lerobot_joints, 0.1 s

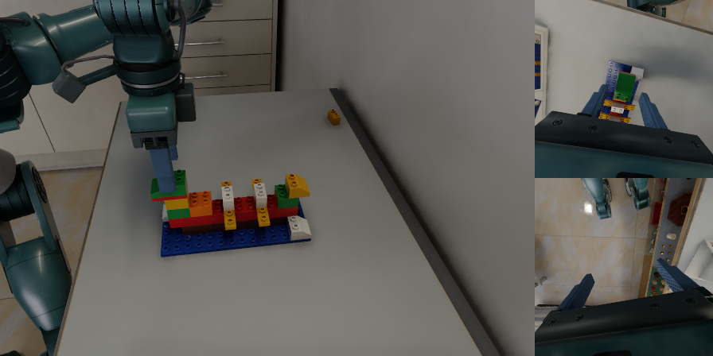R joints 114 17 -68 94 -63 115 -92, 351 -34 286, 0 0 -100, 0 100 0, 110. L joints 70 109 -48 129 110 -103 99, 245 421 139, 0 0 -100, -96 27 0, 56. Torso joints 256. Base. Camera 652 377 463, -68 32 -66, 41 91 2
{"right_j1.pos": 113.8, "right_j2.pos": 16.8, "right_j3.pos": -67.9, "right_j4.pos": 94.0, "right_j5.pos": -62.6, "right_j6.pos": 115.1, "right_j7.pos": -92.0, "right_grip.pos": 100, "left_j1.pos": 70.1, "left_j2.pos": 108.8, "left_j3.pos": -48.2, "left_j4.pos": 129.2, "left_j5.pos": 110.0, "left_j6.pos": -103.2, "left_j7.pos": 99.3, "left_grip.pos": 51, "t1.pos": 256.2, "forward.pos": 0.0, "left.pos": 0.0, "turn_left.pos": 0.0}

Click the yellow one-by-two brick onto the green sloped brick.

{"right_j1.pos": 113.8, "right_j2.pos": 16.8, "right_j3.pos": -67.9, "right_j4.pos": 94.0, "right_j5.pos": -62.6, "right_j6.pos": 115.0, "right_j7.pos": -92.0, "right_grip.pos": 100, "left_j1.pos": 70.2, "left_j2.pos": 108.0, "left_j3.pos": -46.3, "left_j4.pos": 128.1, "left_j5.pos": 111.0, "left_j6.pos": -105.2, "left_j7.pos": 99.6, "left_grip.pos": 51, "t1.pos": 256.2, "forward.pos": 0.0, "left.pos": -0.1, "turn_left.pos": 0.0}
